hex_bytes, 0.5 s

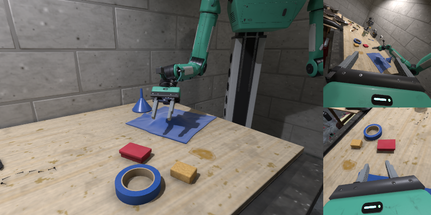R -2 229 598, -19 65 -73, -96 2 26, 49. L 577 16 588, -99 7 -8, -10 -40 91, 110. Camera 323, 0 31 95, 100 1 0

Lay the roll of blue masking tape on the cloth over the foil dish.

B5C6D3CAA8E982F73894E800800800800800800000
